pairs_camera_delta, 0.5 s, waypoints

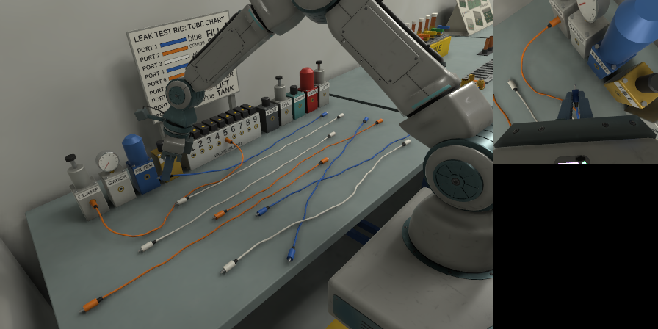R -209 24 824, -31 84 45, -13 -50 85, 11. Base. Camera 1353, -12 -84 -52

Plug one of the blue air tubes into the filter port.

position x=-10 y=+11 z=-8 rotation rx=+3.6 ry=+23.5 rz=+14.4 grip=-11
